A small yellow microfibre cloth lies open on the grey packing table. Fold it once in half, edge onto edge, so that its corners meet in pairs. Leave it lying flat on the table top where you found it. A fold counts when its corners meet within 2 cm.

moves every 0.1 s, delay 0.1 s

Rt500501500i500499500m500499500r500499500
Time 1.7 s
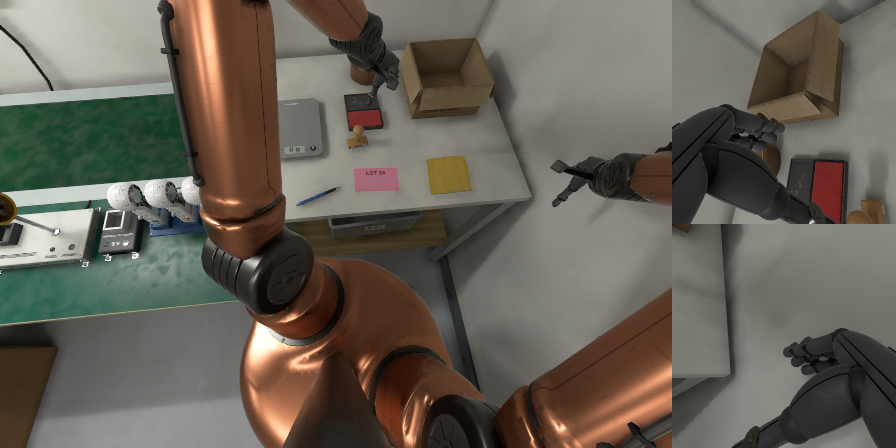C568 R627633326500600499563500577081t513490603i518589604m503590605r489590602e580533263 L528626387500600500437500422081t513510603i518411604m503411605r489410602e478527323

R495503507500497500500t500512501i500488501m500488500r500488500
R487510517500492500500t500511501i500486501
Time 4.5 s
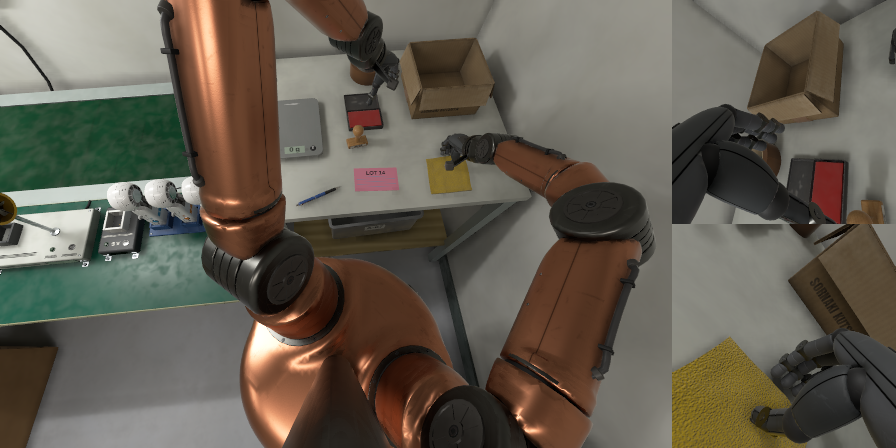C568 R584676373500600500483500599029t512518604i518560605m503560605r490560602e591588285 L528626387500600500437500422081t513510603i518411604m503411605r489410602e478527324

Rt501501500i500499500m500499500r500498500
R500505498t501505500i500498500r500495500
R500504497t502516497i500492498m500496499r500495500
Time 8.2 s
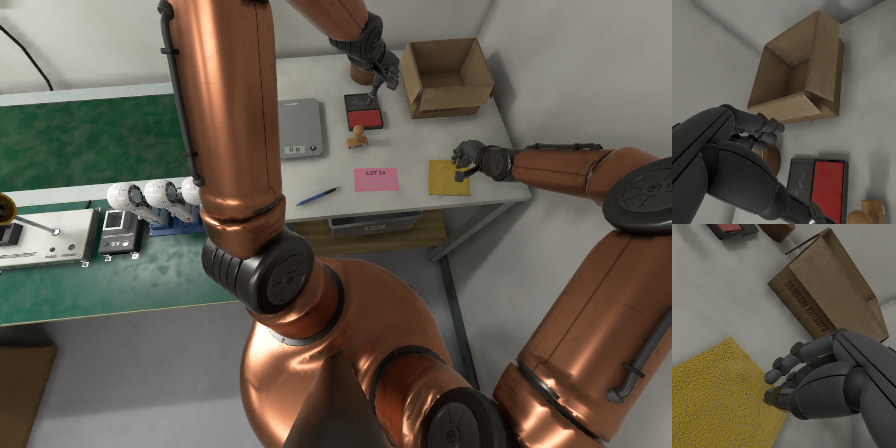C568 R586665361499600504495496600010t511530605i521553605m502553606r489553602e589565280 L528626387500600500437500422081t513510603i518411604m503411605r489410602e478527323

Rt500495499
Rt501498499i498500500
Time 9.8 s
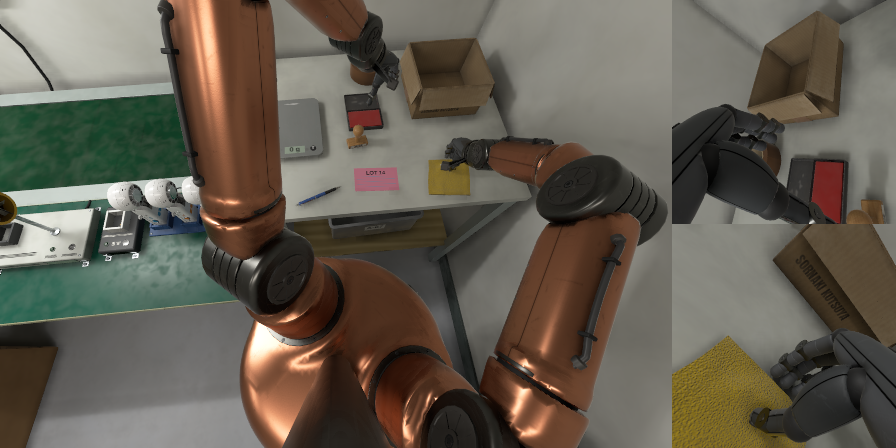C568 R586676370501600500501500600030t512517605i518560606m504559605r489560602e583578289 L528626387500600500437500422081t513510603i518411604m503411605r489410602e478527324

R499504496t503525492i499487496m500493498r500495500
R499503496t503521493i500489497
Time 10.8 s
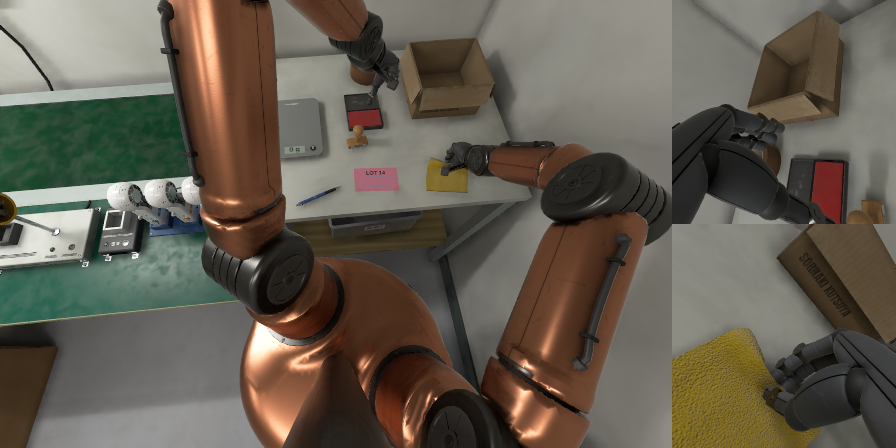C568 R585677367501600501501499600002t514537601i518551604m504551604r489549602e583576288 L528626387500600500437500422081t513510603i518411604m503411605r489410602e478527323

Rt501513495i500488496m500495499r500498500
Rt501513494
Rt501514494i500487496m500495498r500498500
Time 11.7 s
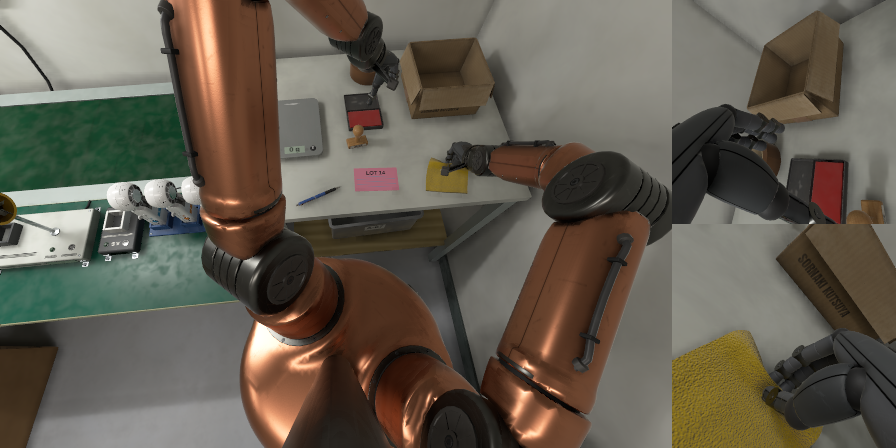C568 R585676366501600501501499600001t514536602i517550605m503549605r489545603e583575288 L528626387500600500437500422081t513510603i518411604m503411605r489410602e478527323

R499479487505499500500
R498481483508499500500i500486494m500494497r500499500
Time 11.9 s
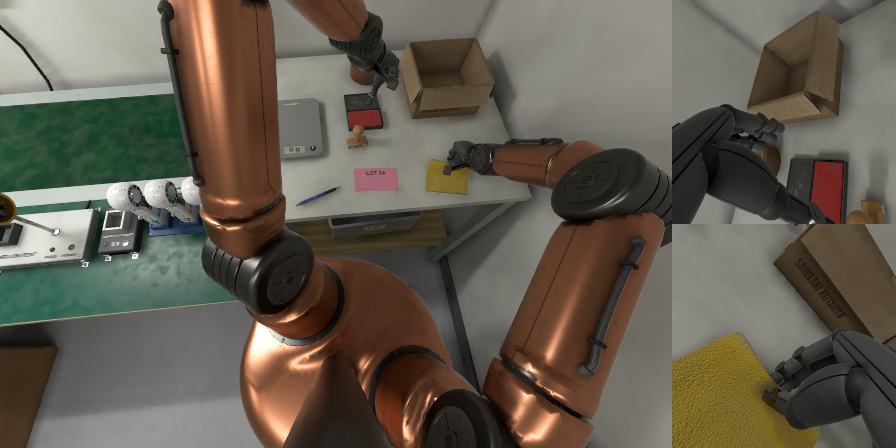C568 R585672365500600501501499600001t514536602i517550605m504549605r489545603e584571286 L528626387500600500437500422081t513510603i518411604m503411605r489410602e478527323

R498485480509499500500t502517492i500485494
R498492479508499500500
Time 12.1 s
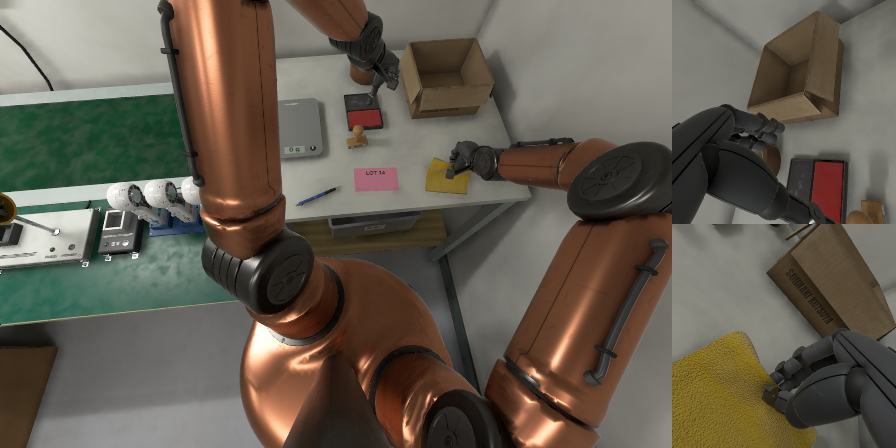C568 R585668361500600507500493600001t514536602i517550605m503549605r489545603e584565284 L528626387500600500437500422081t513510603i518411604m503411605r489410602e478527323

R498498480507499500500
R498500486505499500500m501493497
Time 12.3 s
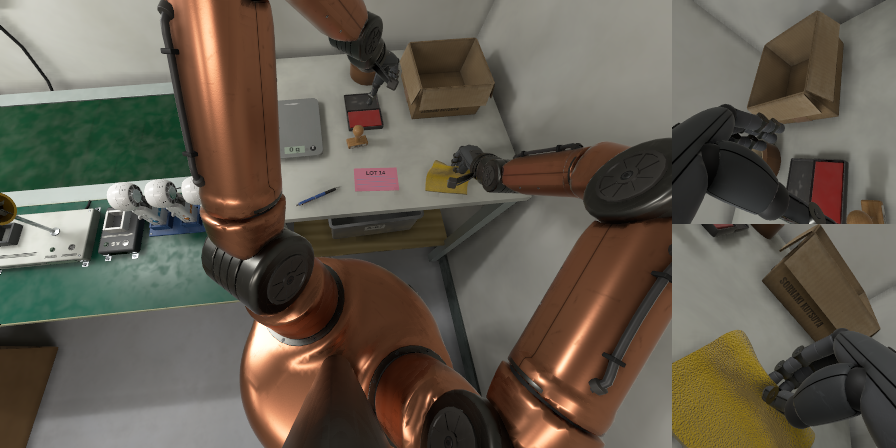C568 R584666357500599513499487599000t514536602i518550605m503549605r489544603e585562282 L528626387500600500437500422081t513510603i518411604m503411605r489410602e478527323

R500500494
R500500499
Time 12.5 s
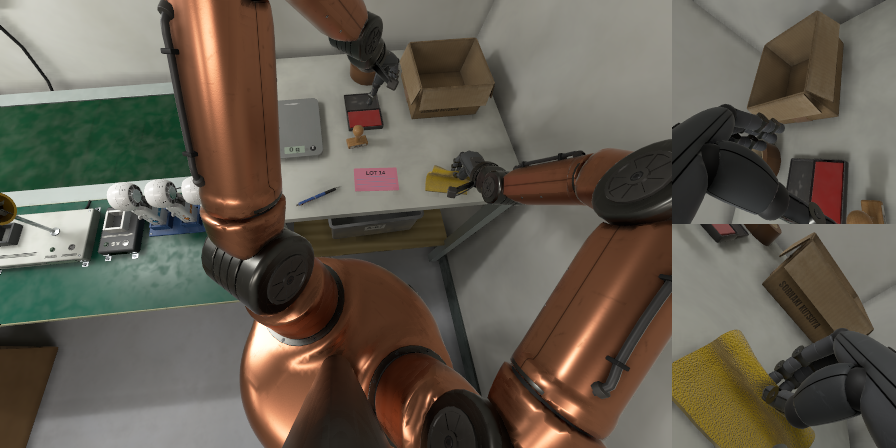C568 R584666354500599517499483598000t514536602i518550605m503549605r489544603e585561281 L528626387500600500437500422081t513510603i518411604m503411605r489410602e478527323

Rr500499500
hold
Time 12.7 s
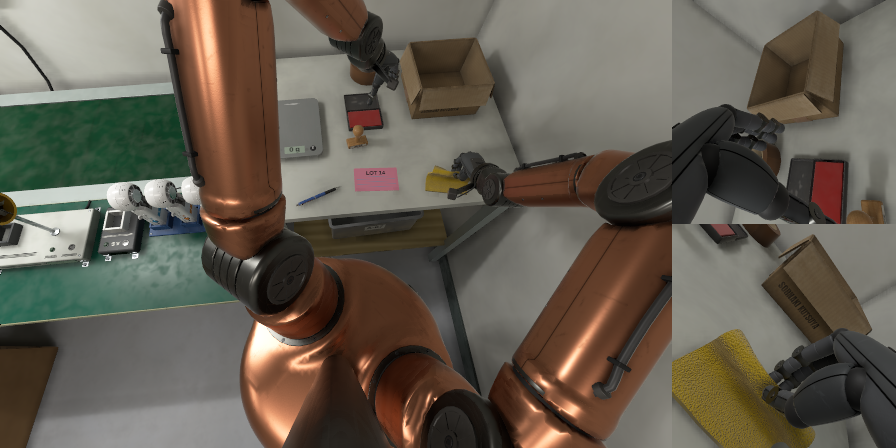C568 R584667354500598518499482598000t514536602i518550605m504549605r489544603e586561281 L528626387500600500437500422081t513510603i518411604m503411605r489410602e478527323

hold
R498502499503499500500
R495506496506499500500
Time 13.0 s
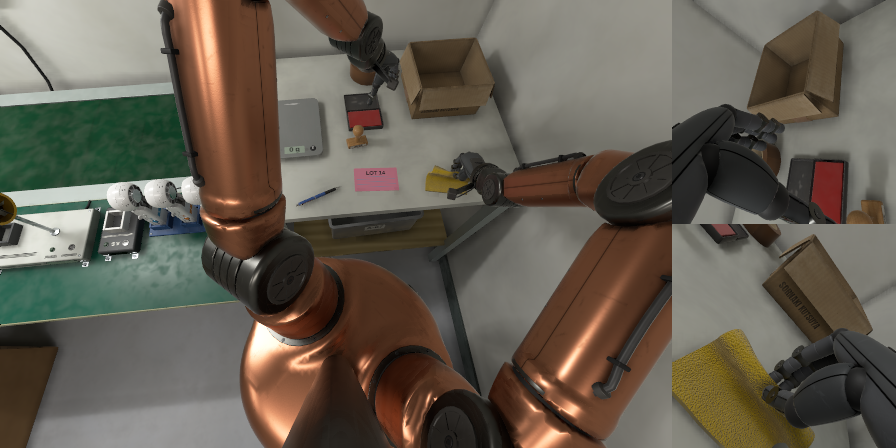C568 R584667354500598517499483598000t514536602i518550605m504549605r489543603e586561281 L528626387500600500437500422081t513510603i518411604m503411605r489410602e478527323

R494509495507499500500
R495511497506500500500
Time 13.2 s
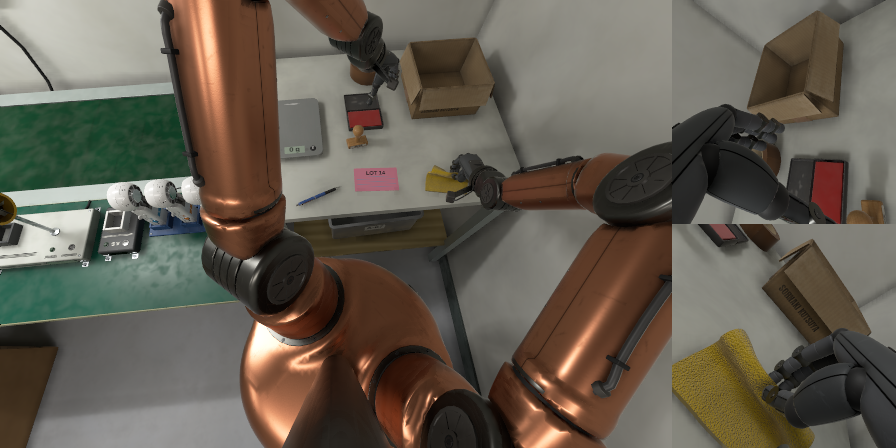C568 R583668353499598522498478598000t514536602i518550605m504549605r489543603e586562281 L528626387500600500437500422081t513510603i518411604m503411605r489410602e478527323

R496511498505500500500t501513494i499487495m500495497r500502500
R498508499504500500500t499502499i500495498m500500499r500507500
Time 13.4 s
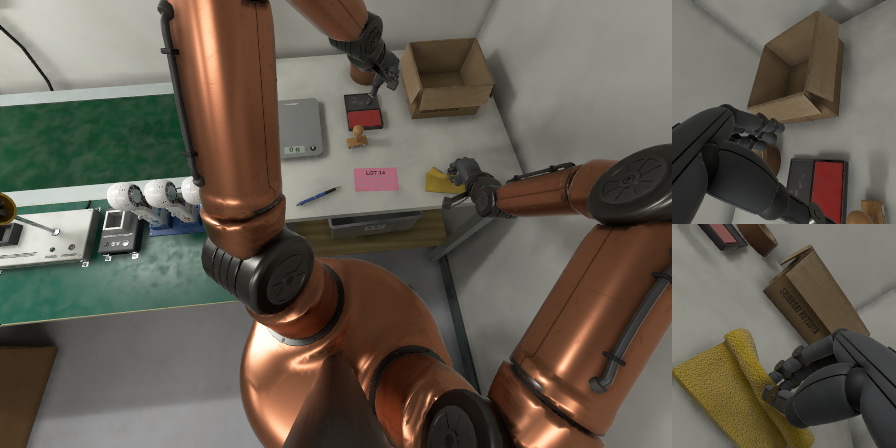C568 R582670353499597526497474596000t514536602i518550606m504549605r489543603e586564282 L528626387500600500437500422081t513510603i518411604m503411605r489410602e478527323

R499505499t499490502i500503500m500505500r500508499
Rt498487503i500505500m500506500r500508499
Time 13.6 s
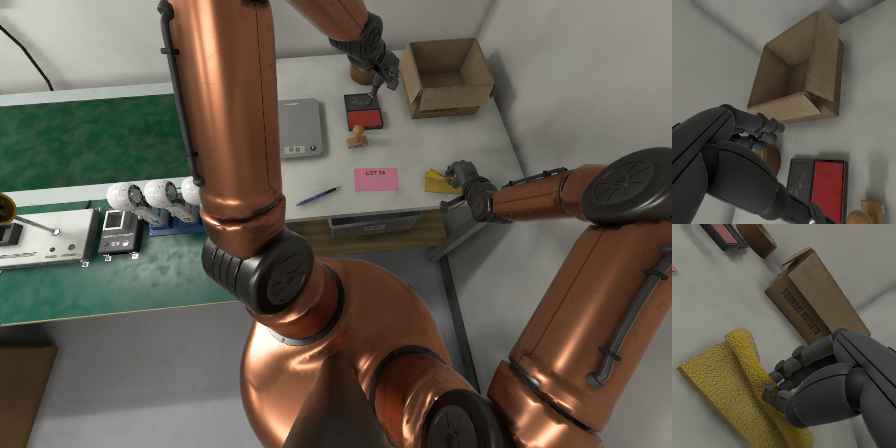C568 R581672353499596529497471596001t514536602i518550606m504549605r489545602e587567283 L528626387500600500437500422081t513510603i518411604m503411605r489410602e478527323

Rt498486502i500506500m500506500r500508500
Rt499493501i500504500m500503500
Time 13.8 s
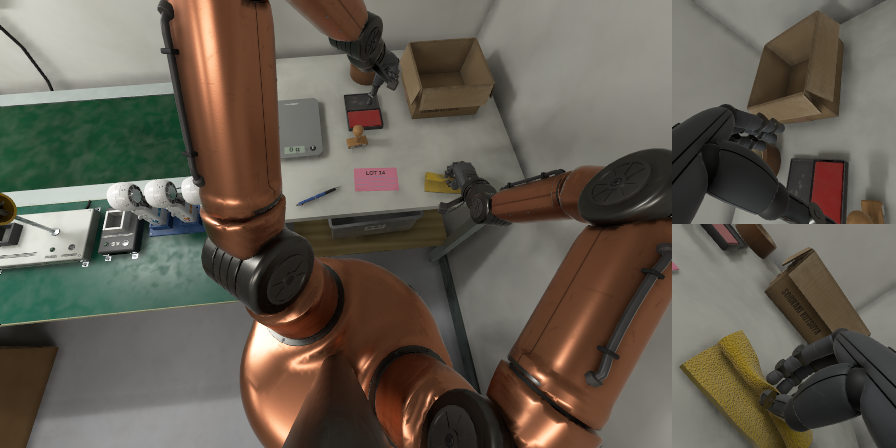C568 R581673353499596529497470596010t513530604i518552605m504553605r489550602e587567283 L528626387500600500437500422081t513510603i518411604m503411605r489410602e478527323

Ri500501500
Rr500501500
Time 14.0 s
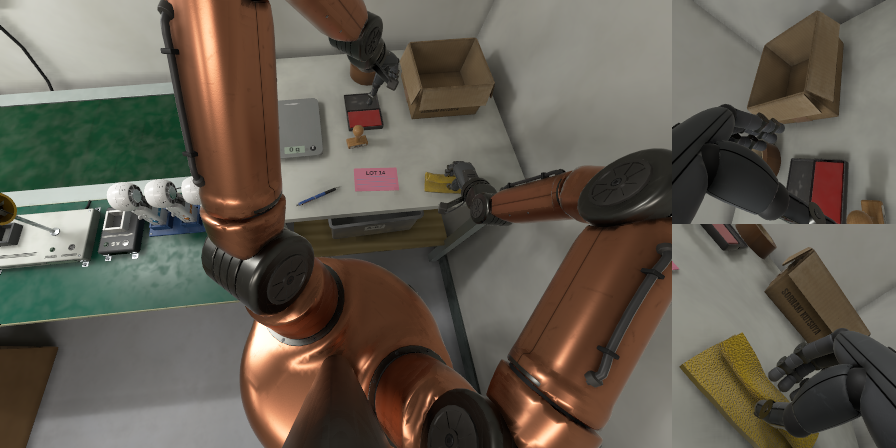C568 R581673353499596529497470596020t512523605i518556605m504556605r489555602e587567283 L528626387500600500437500422081t513510603i518411604m503411605r489410602e478527323

Rt500501500
R500499497t500498500i500502500m500502500r500503500
R499497492
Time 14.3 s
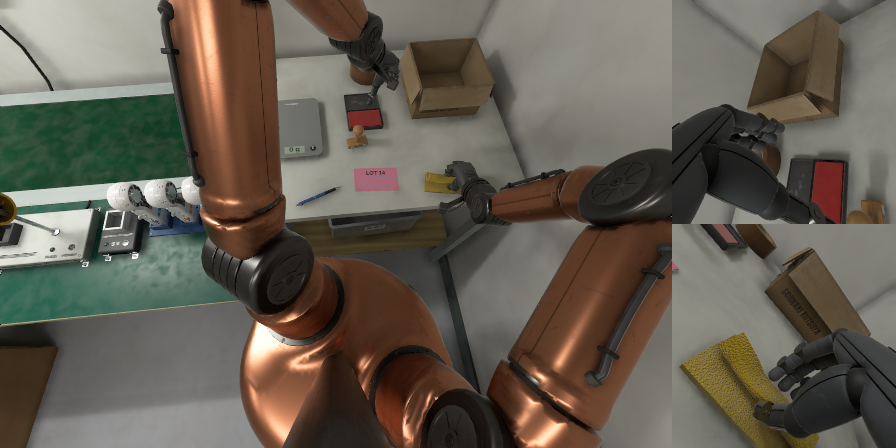C568 R581673353499596529497471596020t512523605i518555605m504556605r489556602e587567283 L528626387500600500437500422081t513510603i518411604m503411605r489410602e478527323

R499493488t500495500i500505500m500505500r500505500
R498488486
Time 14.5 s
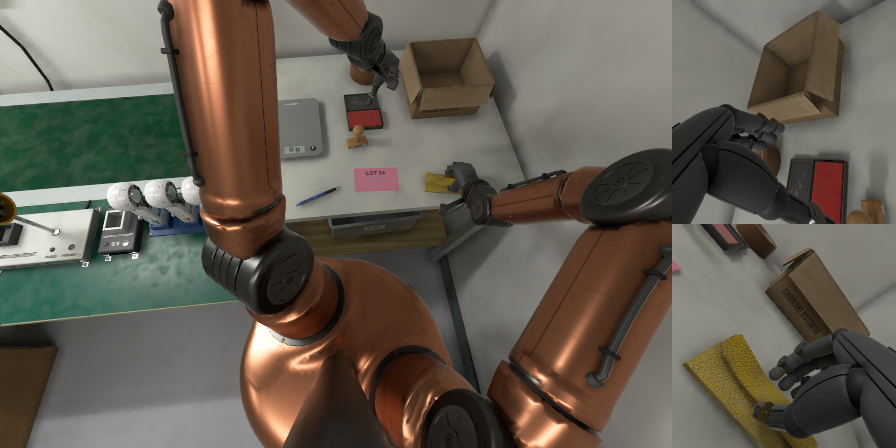C568 R581672352499596529497471596022t512522605i518556605m504557605r489557602e587566282 L528626387500600500437500422081t513510603i518411604m503411605r489410602e478527323

R497482487t500495500i500505500m500505500r500505500
R496476491
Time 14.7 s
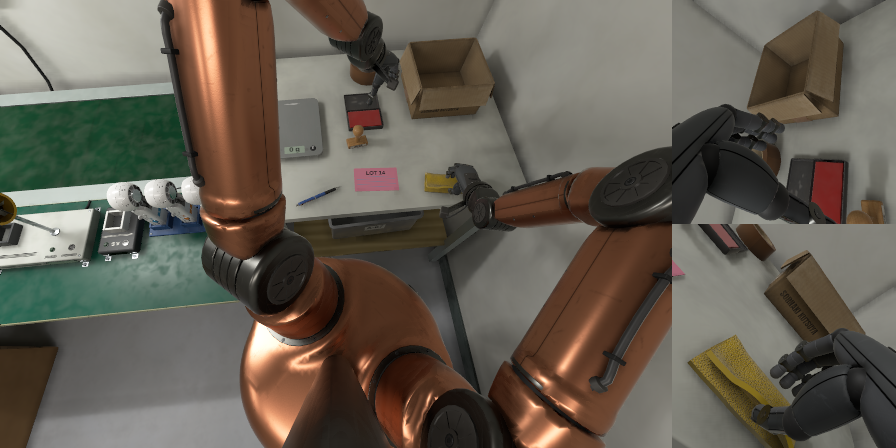C568 R581670348499596530497470596028t512519605i518560605m504560605r489560602e587563281 L528626387500600500437500422081t513510603i518411604m503411605r489410602e478527323

R496472496t500495500i500505500m500505500r500505500
R496469499
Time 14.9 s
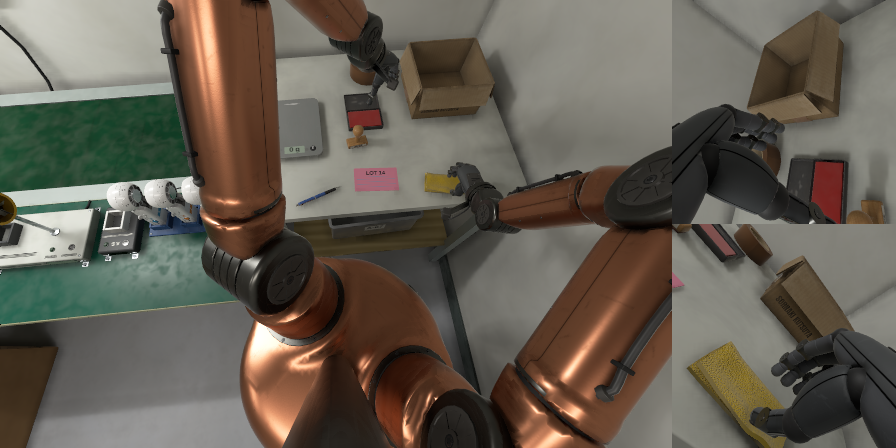C568 R580665346499595530497470595033t512517605i518562605m504562605r489563602e587559279 L528626387500600500437500422081t513510603i518411604m503411605r489410602e478527323

R497474500
R498487500
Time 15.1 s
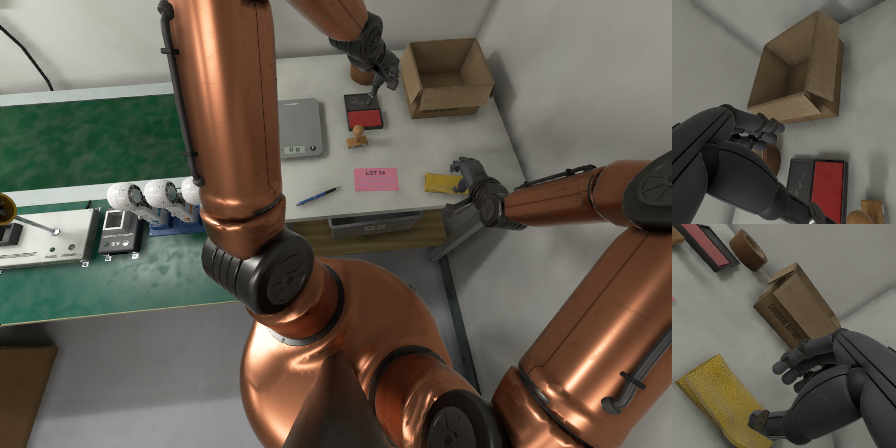C568 R579658346499596530497470595038t512514605i518565605m504565605r489566602e586553276 L528626387500600500437500422081t513510603i518411604m503411605r489410602e478527323

R499497500
hold
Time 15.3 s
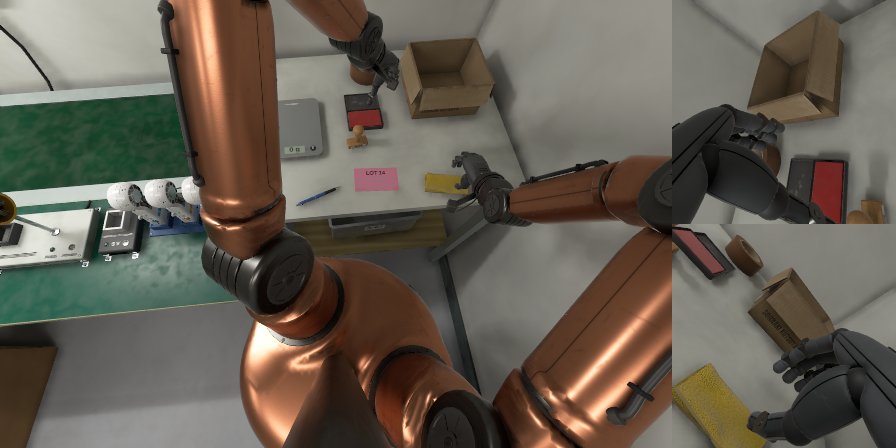C568 R579655346499596530497470595040t512513605i518566605m504566605r489566602e585550275 L528626387500600500437500422081t513510603i518411604m503411605r489410602e478527323

hold
hold
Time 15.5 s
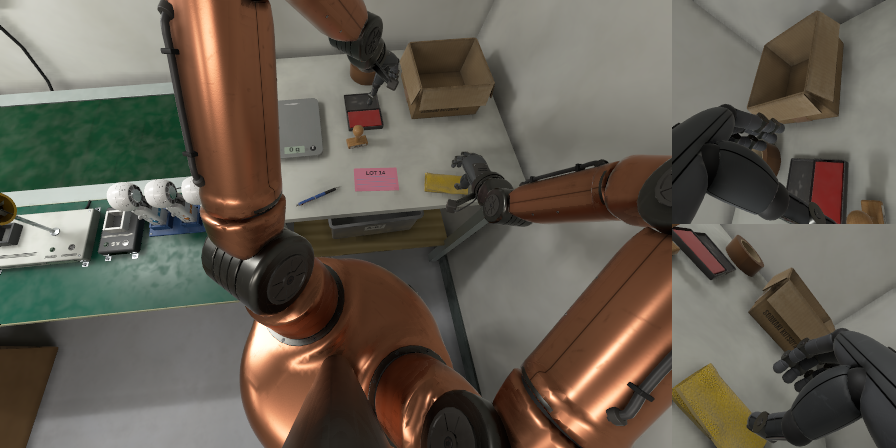C568 R579655346499596529497471596040t512513605i518566605m504566605r489566602e585550275 L528626387500600500437500422081t513510603i518411604m503411605r489410602e478527323

hold
hold
